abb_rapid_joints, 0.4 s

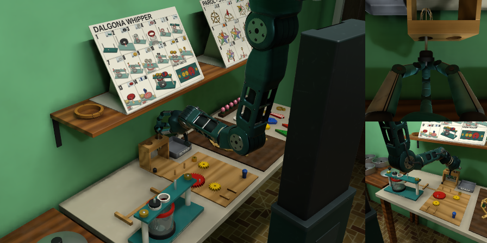R joints 1 2 89 -35 -47 -36, 600 -23 978, 91 19 -37, 1 88 47, 1, tips 0 -11 152, 10 6 152, -3 2 148. Torso joints 832. Base. Camera -525 797 1698, 68 -57 -45, -64 -77 0
MoveAbsJ [0.7,2.2,88.8,-35.1,-46.8,-36.5], vmax, fine, tool0;
g_MoveTo 0.9;
Set_thumb [0.0,-11.2,152.0];
Set_index [9.7,5.6,151.9];
Set_middle [-3.3,1.9,148.1];
Set_torso [832.4];
Set_base [0.0,0.0,0.0];

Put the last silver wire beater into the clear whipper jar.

MoveAbsJ [1.1,1.1,90.6,-34.8,-46.0,-36.6], vmax, fine, tool0;
g_MoveTo 0.0;
Set_thumb [0.0,-4.4,147.9];
Set_index [2.6,-2.5,146.8];
Set_middle [-1.3,-1.1,147.1];
